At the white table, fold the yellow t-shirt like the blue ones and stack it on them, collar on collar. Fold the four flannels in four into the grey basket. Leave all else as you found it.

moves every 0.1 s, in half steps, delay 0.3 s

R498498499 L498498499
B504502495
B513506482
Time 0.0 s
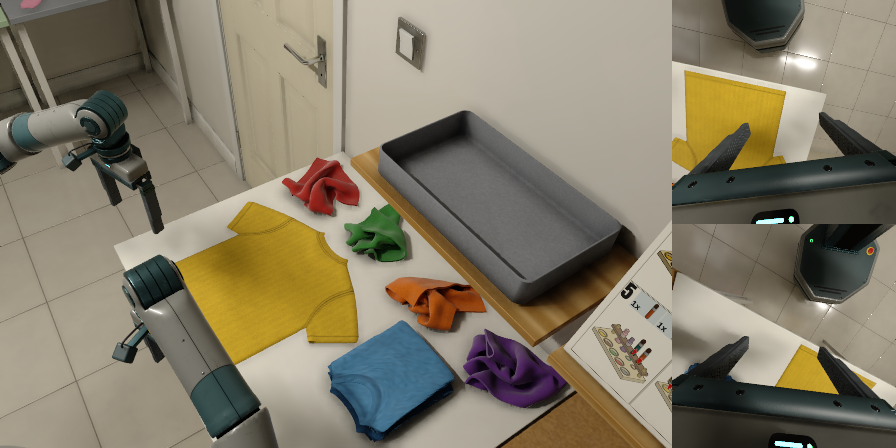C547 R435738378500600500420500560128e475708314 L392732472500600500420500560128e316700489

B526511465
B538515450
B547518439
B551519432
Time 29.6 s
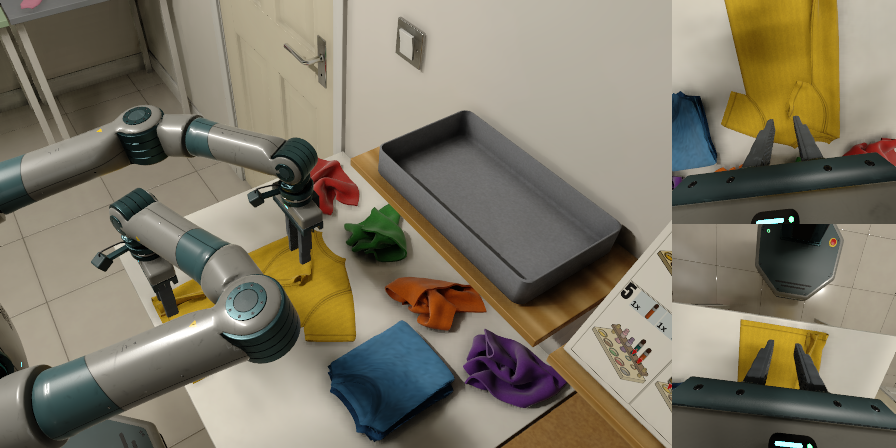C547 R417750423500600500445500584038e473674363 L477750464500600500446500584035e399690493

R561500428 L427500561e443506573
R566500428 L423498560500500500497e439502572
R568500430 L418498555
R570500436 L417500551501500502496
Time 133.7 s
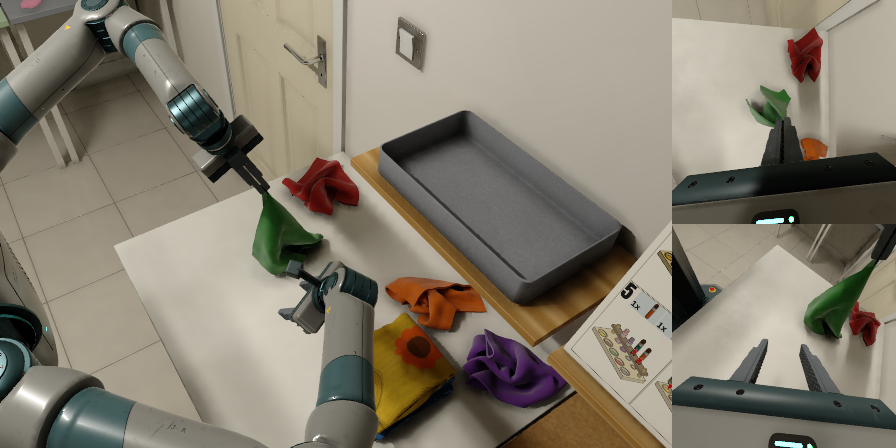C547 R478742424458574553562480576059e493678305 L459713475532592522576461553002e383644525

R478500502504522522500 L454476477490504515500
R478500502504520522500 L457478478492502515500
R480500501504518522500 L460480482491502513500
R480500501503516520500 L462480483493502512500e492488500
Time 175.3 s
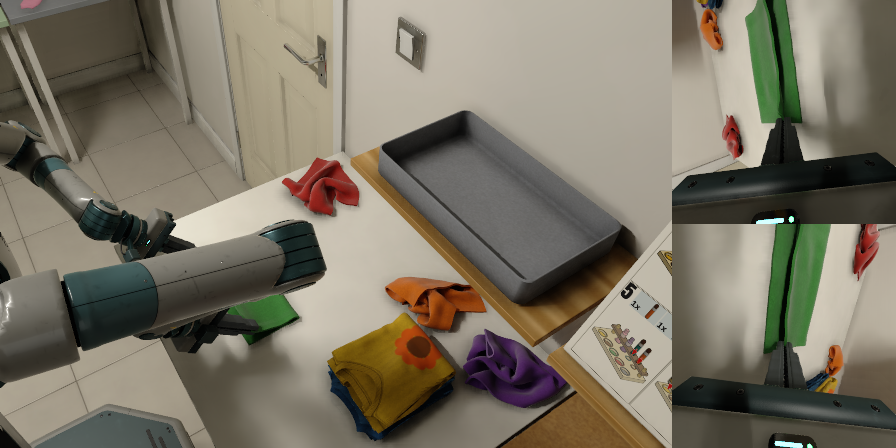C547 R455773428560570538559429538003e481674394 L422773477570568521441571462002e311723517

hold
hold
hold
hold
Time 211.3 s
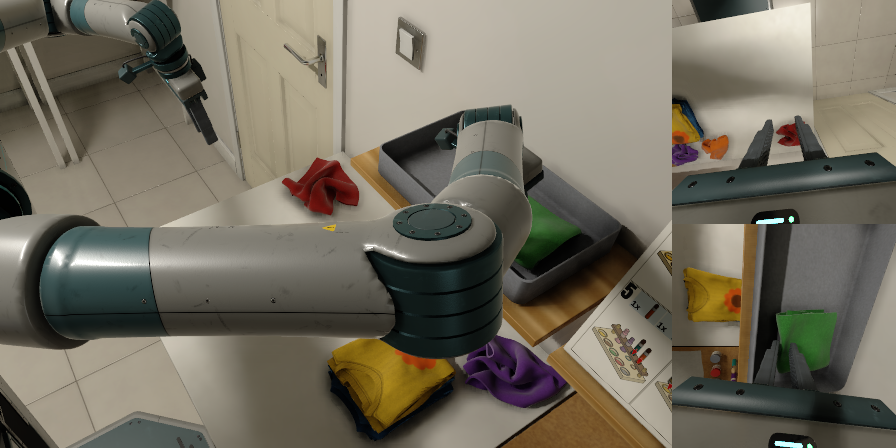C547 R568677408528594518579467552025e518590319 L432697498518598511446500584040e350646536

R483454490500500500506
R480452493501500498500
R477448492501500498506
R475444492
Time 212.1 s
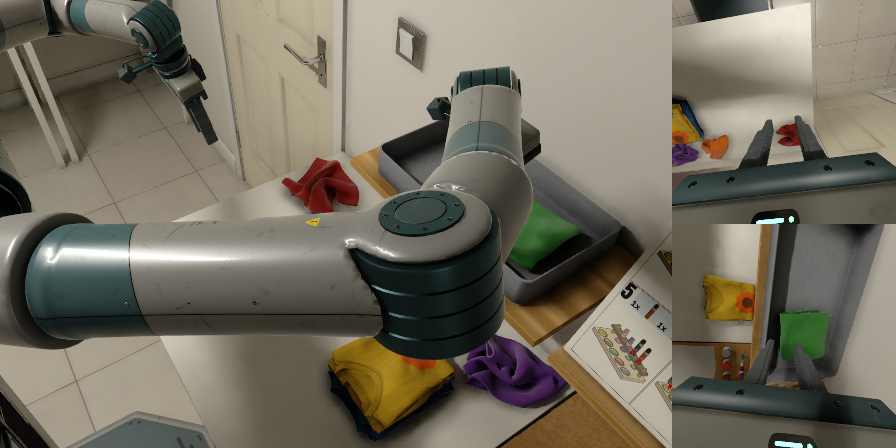C547 R562663405528594518579467552040e515582313 L432697498518598511446500584040e350646536

hold
hold
hold
R502498501498494499500
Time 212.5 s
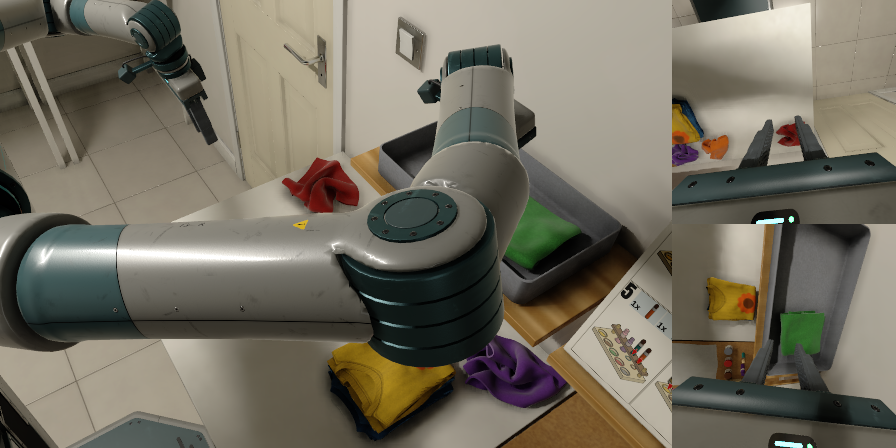C547 R559656404529594519579466551040e514580311 L432697498518598511446500584040e350646536

R505498505496488499500
R510498508493482498500
R511498510491478498500
R513500511489476497500
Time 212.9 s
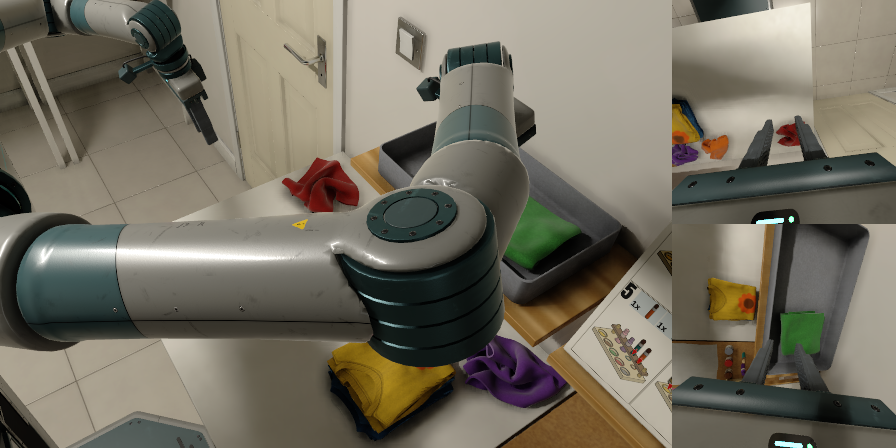C547 R559656405529594518578466553040e514580312 L432697498518598511446500584040e350646536

R514500513489474497503e505496536
R516500514489472497500
R518498514488470495495
R521498515486468495500
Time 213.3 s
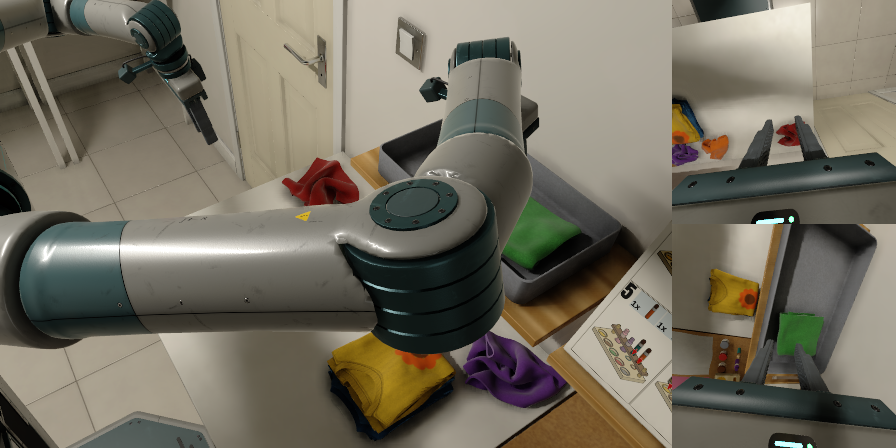C547 R561656406527595517570468564040e515580316 L432697498518598511446500584040e350646536

R521500515486468495500
R521500517484466496500
R523502517484464496500
R525502516484462496500
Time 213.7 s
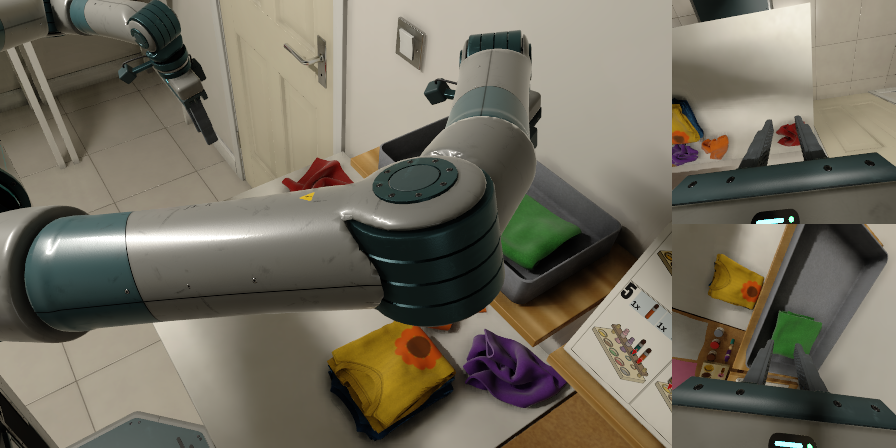C547 R565656410526595514555473579038e516580321 L432697498518598511446500584040e350646536

R525502516484460496500
R526502518484460494503
R527502517482460494497
R527502517482460494500
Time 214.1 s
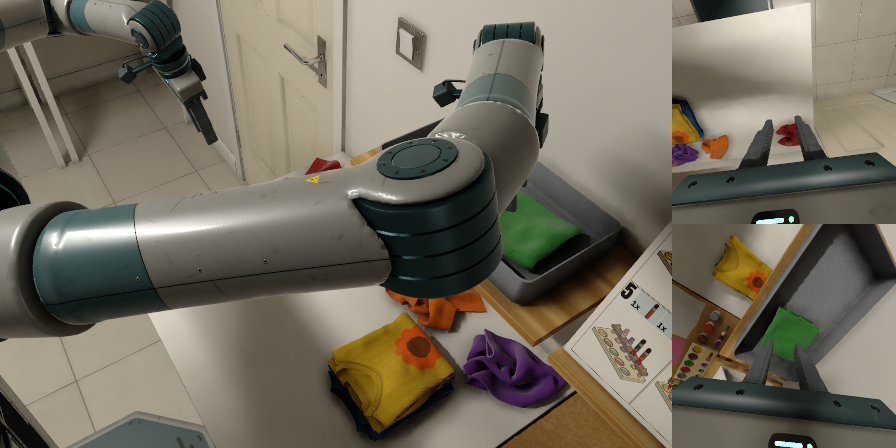C547 R570657412525596511536480591038e517581328 L432697498518598511446500584040e350646536

R529502517482458494500
R529504517482458494500
R529506517484458494500
R530504519484458496500
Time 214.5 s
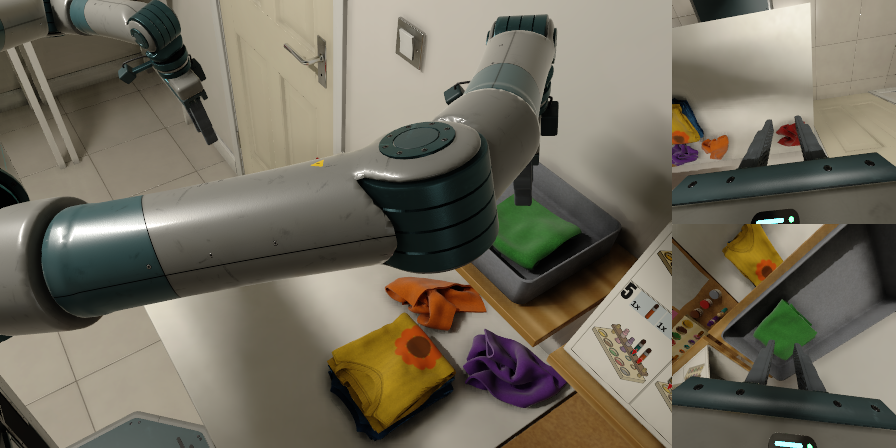C547 R574658415526596508517488598035e518582335 L432697498518598511446500584040e350646536

R530506519486458495500
R530510521491458498500
R532514520496458499500
R534520520498458501500
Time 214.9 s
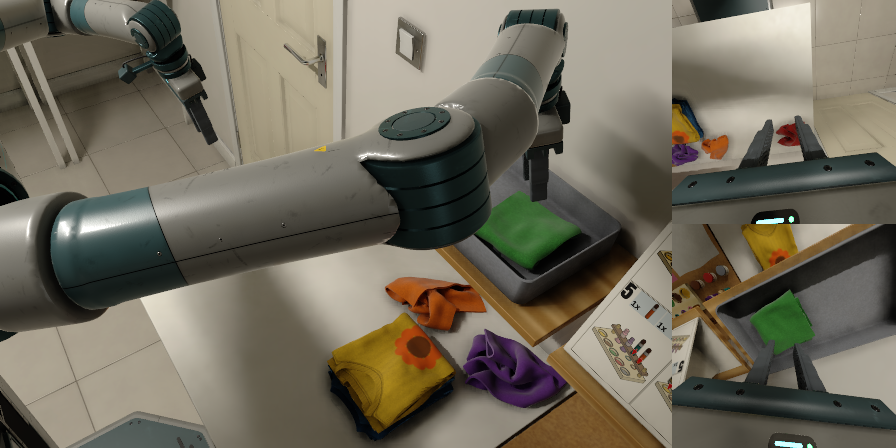C547 R580659419526596505489498599035e518585343 L432697498518598511446500584040e350646536

R534526520501458502500
R532530518501460502500
R527534517500462500500
R521534515500464500500
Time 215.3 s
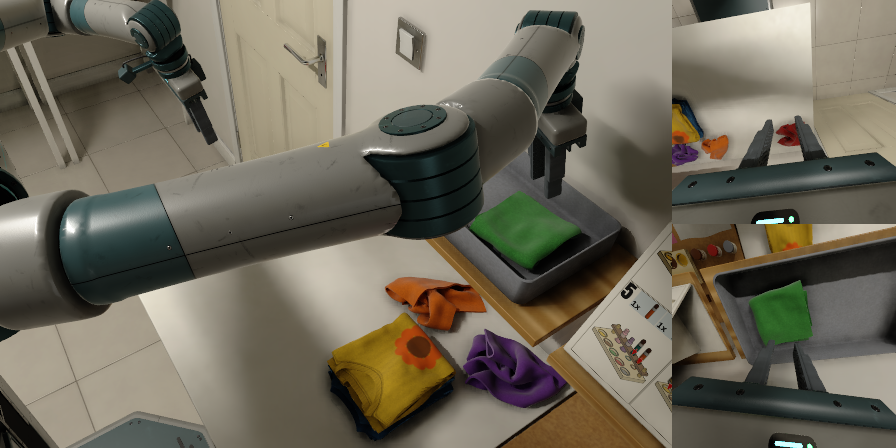C547 R585662422525597508468501595035e518590348 L432697498518598511446500584040e349646536

R515534510500466500500
R508536506500472500500
R502536501500482500500
R499540498500490500500
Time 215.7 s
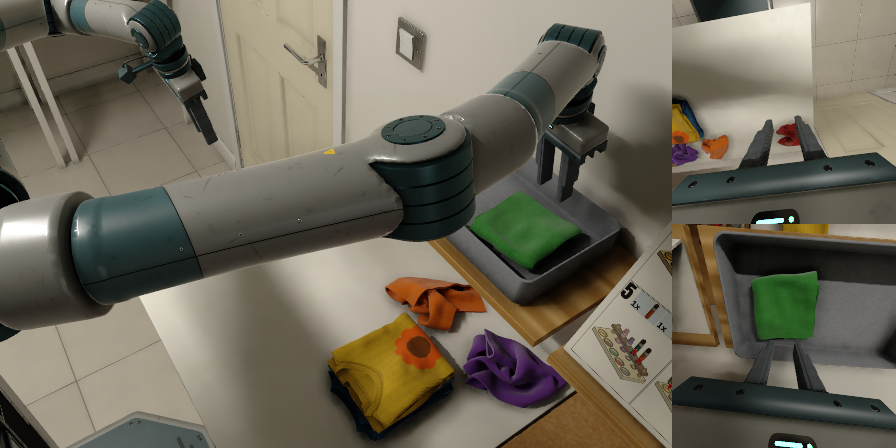C547 R590668426521597513446500584035e519597353 L432697498518598511446500584040e349646536

R499542498
R498544499
R498540499
R498526499
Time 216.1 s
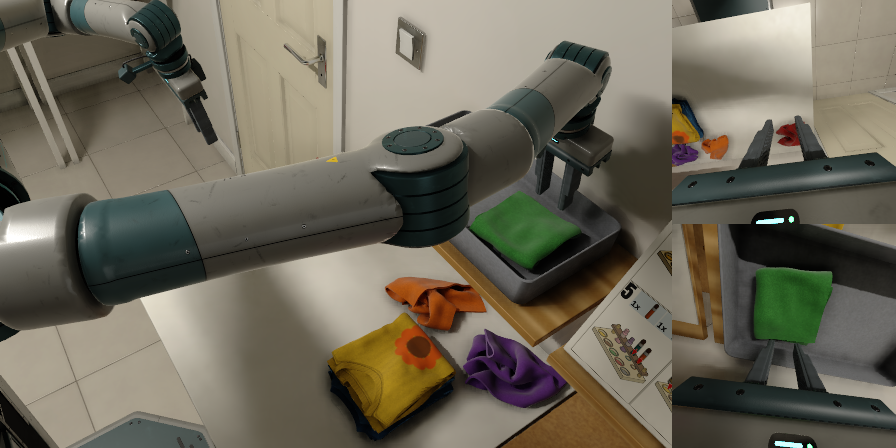C547 R591675426519597515439500579035e519601355 L432697498518598511446500584040e349646536

hold
hold
R497498497
hold
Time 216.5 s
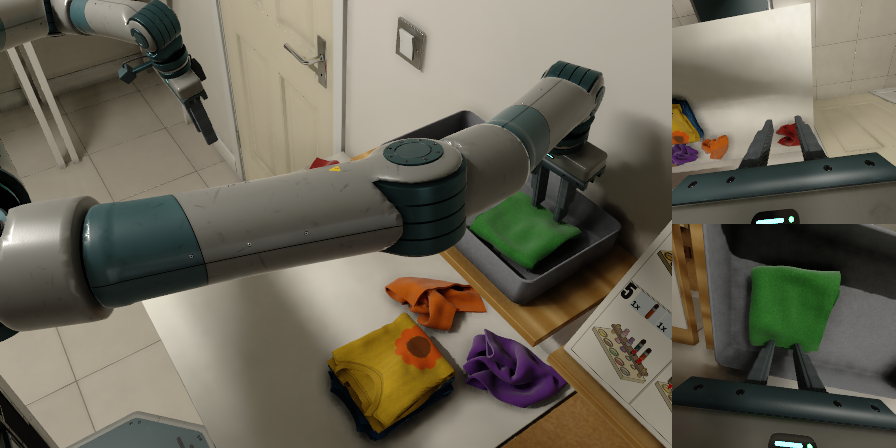C547 R591680427519597515439500579035e519604355 L432697498518598511446500584040e349646536

hold
R495500497
R495502495
R492506494
R492506494
hold
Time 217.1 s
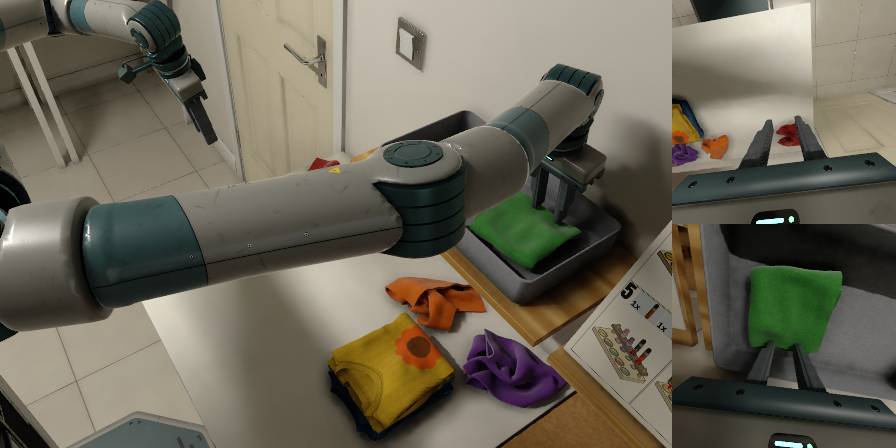C547 R591681427519597515439500579035e519604355 L432697498518598511446500584040e349646536

hold
hold
hold
R497500497
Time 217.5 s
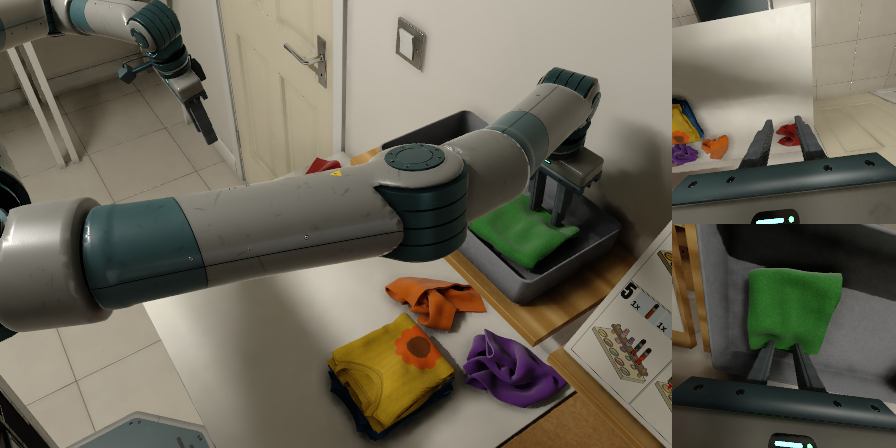C547 R590682426519597515439500579035e519605354 L432697498518598511446500584040e349646536

R497502497
hold
R497502497
R498502499
hold
R498502499
hold
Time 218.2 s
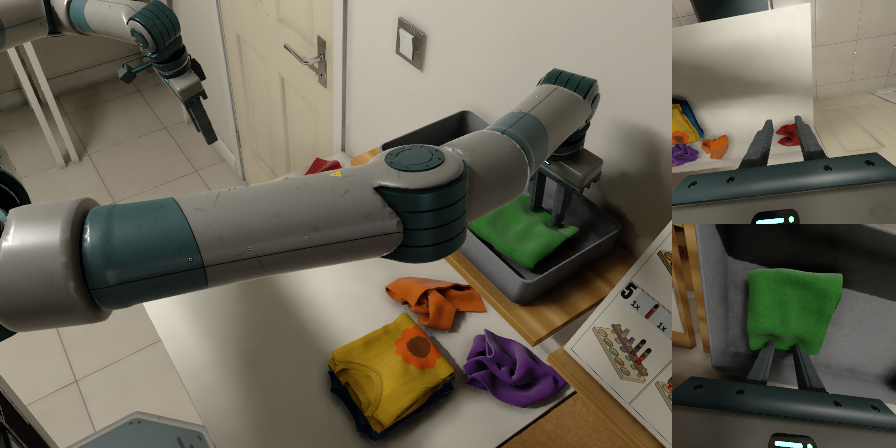C547 R590682426519597515439500579035e519605354 L432697498518598511446500584040e349646536

R498504499
R498504499500500500490
R497504497500500500490
hold
hold
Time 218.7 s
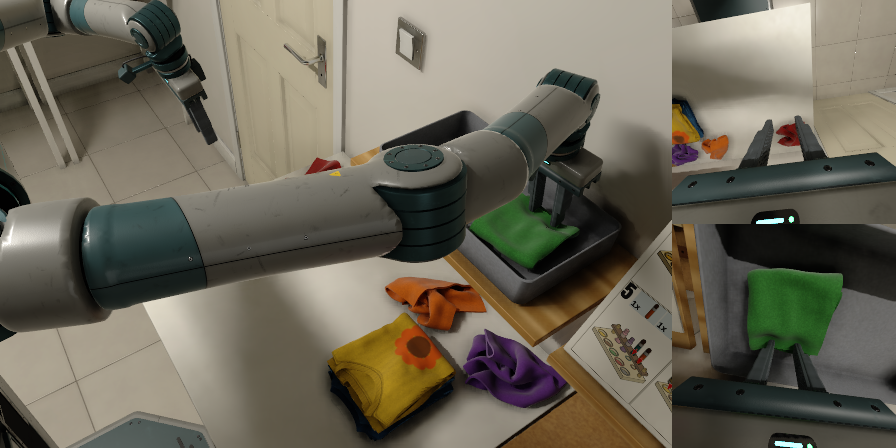C547 R591682426519597515439500579025e519605354 L431697498518598511446500584040e350646536

R499502496500500500494
hold
R499504498500500500492
hold
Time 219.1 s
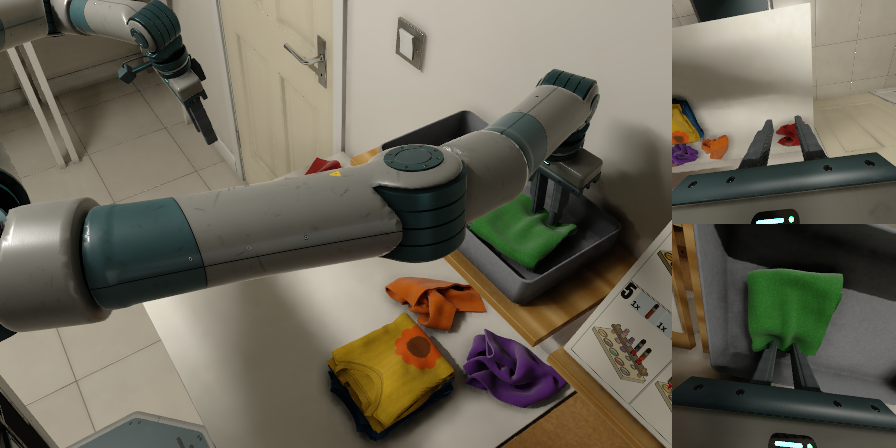C547 R590682426519597515439500579020e519605354 L431697498518598511446500584040e349646536

R498504499500500500496
hold
R497502497500500500495
R497504497
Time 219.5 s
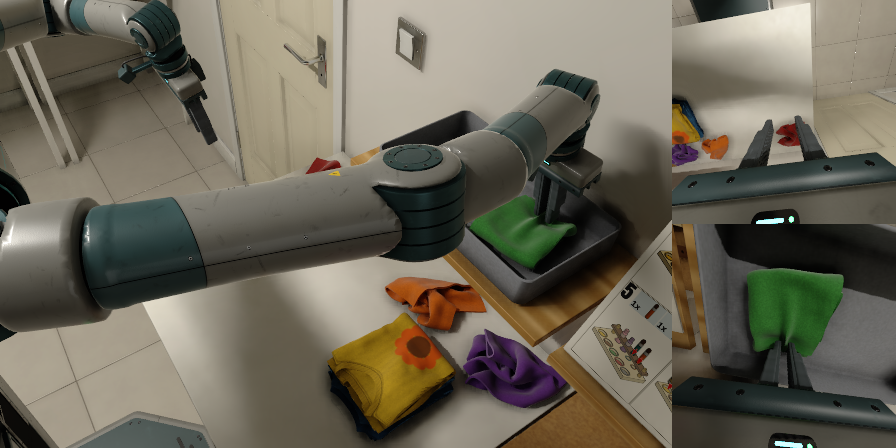C547 R591683426519597515439500579007e519605355 L431697498518598511446500584040e349646536

hold
hold
hold
hold
R497494497
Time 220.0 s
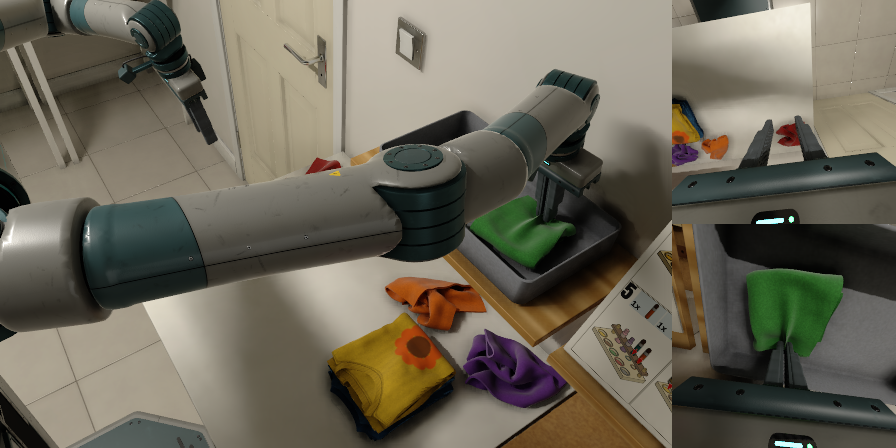C547 R591683426519597515439500579004e519605355 L431697498518598511446500584040e350646536

R497490497
R495484497
R495480495
R493472496
R492470494
R490470492
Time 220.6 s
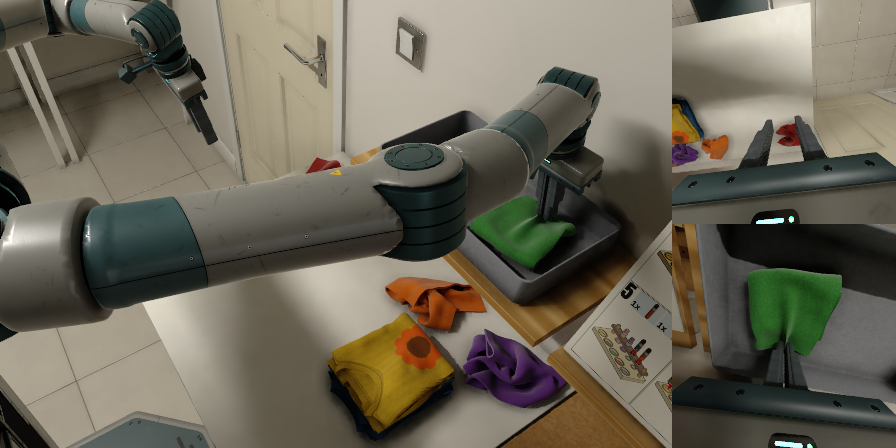C547 R590681426519597515439500579004e519604354 L432697498518598511446500584040e349646536

R487472491
R484472488
R479472485
R476476481501498502500
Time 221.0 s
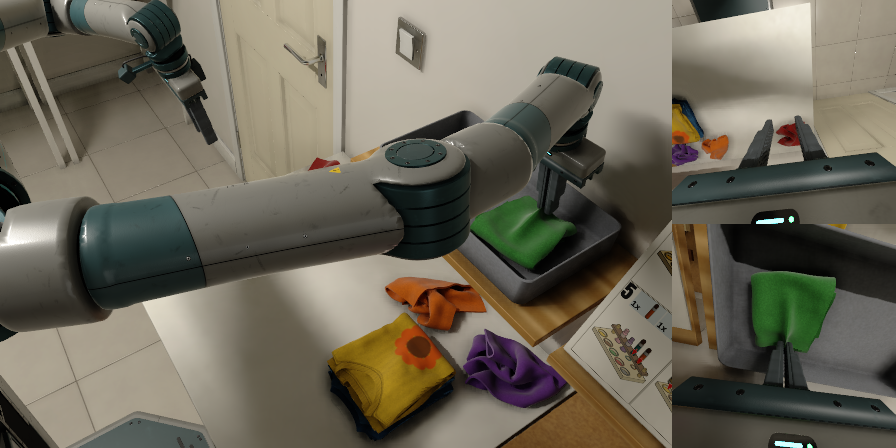C547 R589676426519597515439500579004e519601352 L432697498518598511446500584040e349646536

R474482480
R479490485
R487500489
R492512494
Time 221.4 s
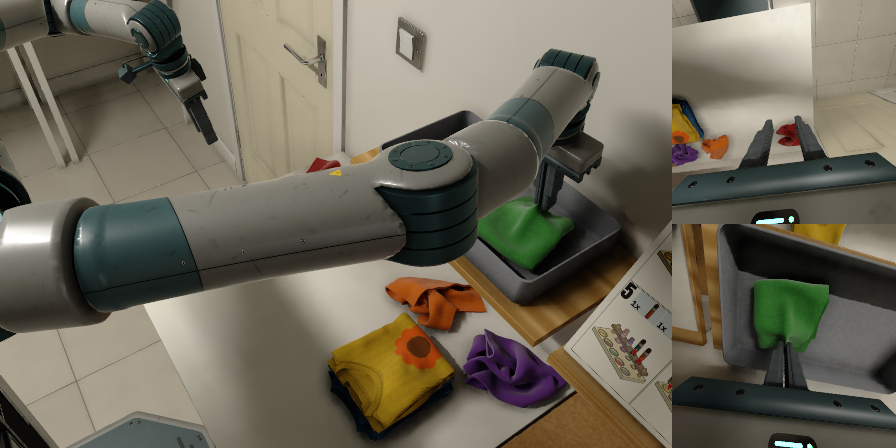C547 R586672423519597515438500579004e520598346 L432697498518598511446500584040e349646536

R495520495
R495524495
R497526495
R497528497
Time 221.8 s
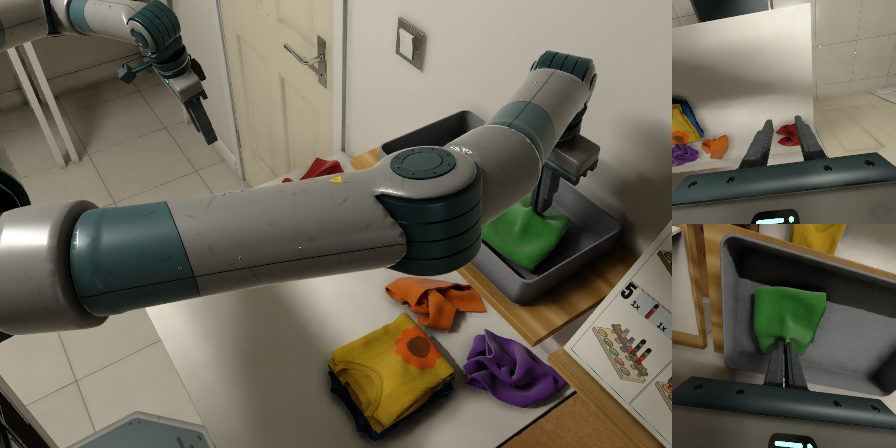C547 R585674422518597515438500579004e520599344 L432697498518598511446500584040e349646536

R499526496
R497518497
hold
R498502499
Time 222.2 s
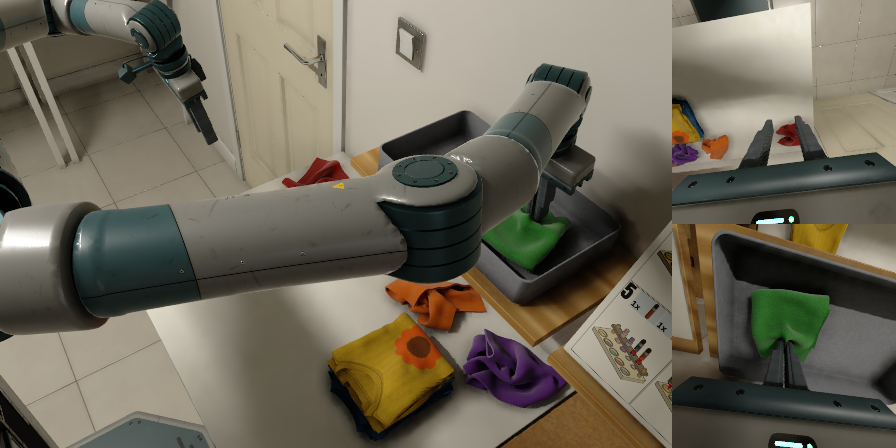C547 R585679422518597515438500579004e520601344 L432697498518598511446500584040e349646536

hold
hold
hold
R502490499499500498500
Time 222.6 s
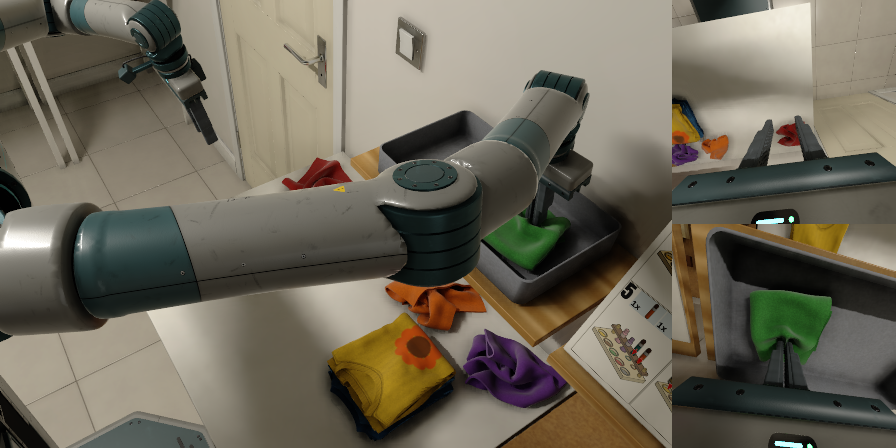C547 R585680422518597515438500579004e520602344 L432697498518598511446500584040e349646536

R505484503
R513478509
R516482514
R524490519
R527500522
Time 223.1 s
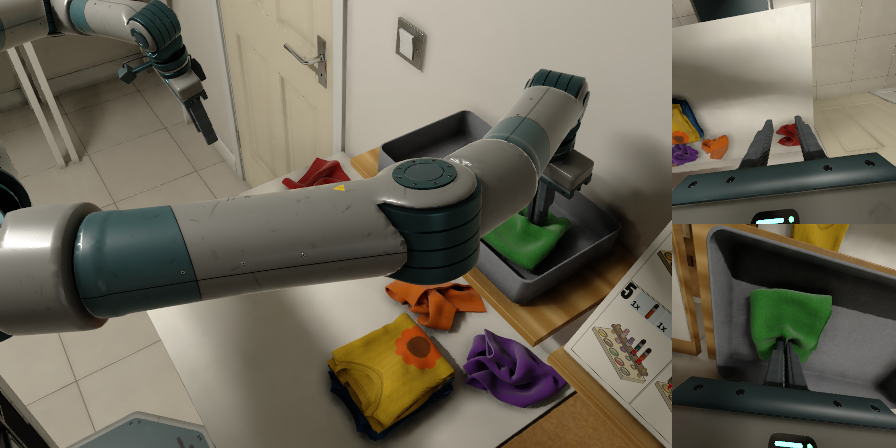C547 R586678423519597515438500579004e520601346 L432697498518598511446500584040e349646536

R523510517
R513518509
R504524501501502498500
R499524496501502498515
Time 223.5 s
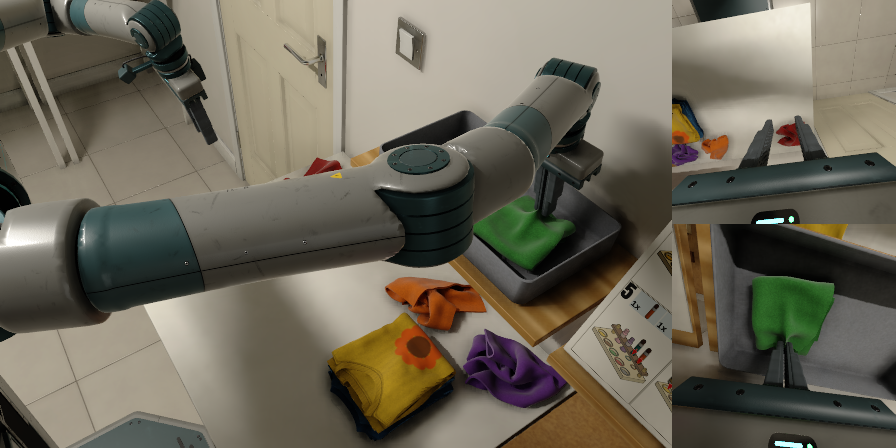C547 R590677426519597515438500579004e519603354 L432697498518598511446500584040e349646536

R497516495502500499508
R497508497500500500500
R497502497
R498500499500500500510
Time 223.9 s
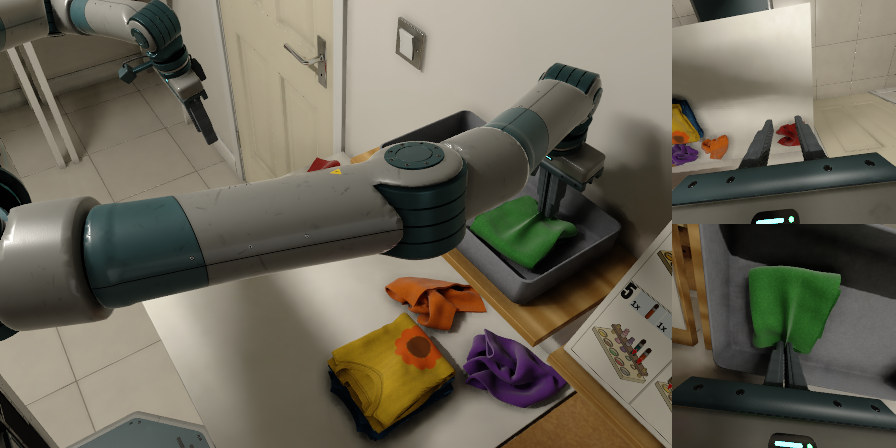C547 R591681427520597515439500579019e519605354 L432697498518598511446500584040e349646536

R497500497
hold
hold
R497500497500500500510
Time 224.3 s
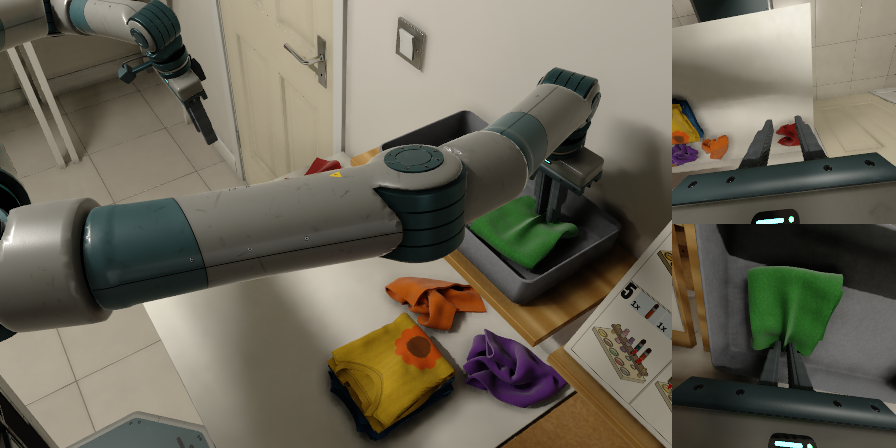C547 R591682427519597515439500579022e519606355 L432697498518598511446500584040e349646536

hold
R498500499500500500507
hold
R495496497
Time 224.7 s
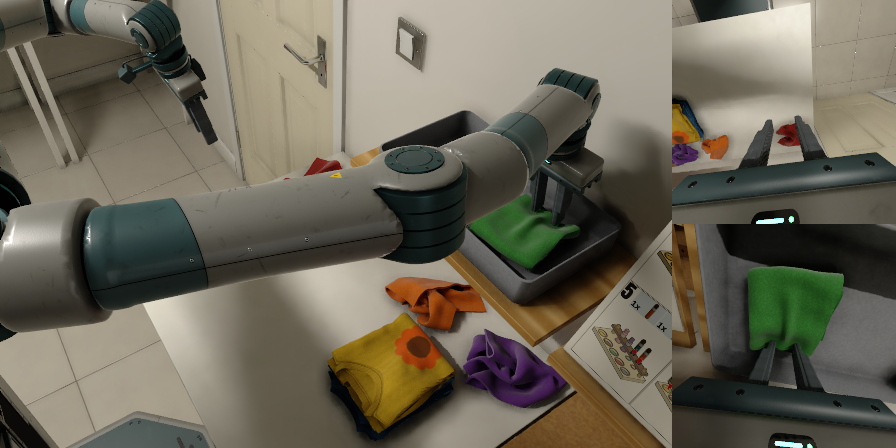C547 R591682426519597515439500579032e519606354 L432697498518598511446500584040e349646536

R495484495500502500500
R492468494500504500503
R490454492500506500500
R487444491500508500500
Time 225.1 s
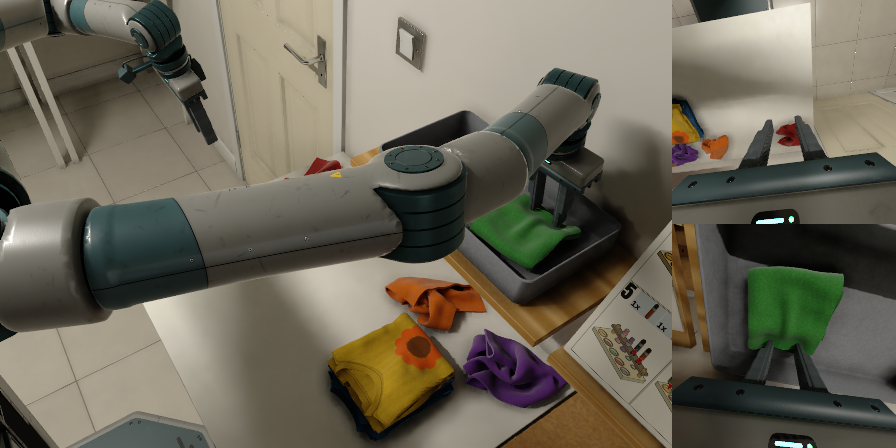C547 R591682426519597515439500579038e519605354 L432697498518598511446500584040e349646536

R485442490500510500500
R484446488500512500503
R484454488501516502500
R482466486503522503500
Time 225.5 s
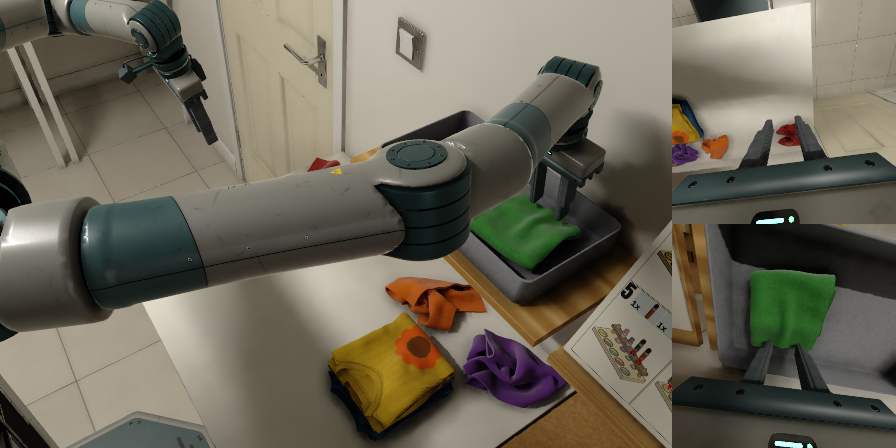C547 R590675426520597514441500581041e519600352 L432697498518598511446500584040e349646536

R480474487503528505500e497476495
R479478485503536505500e497478495
R477478483504540507500
R474480482505542509500
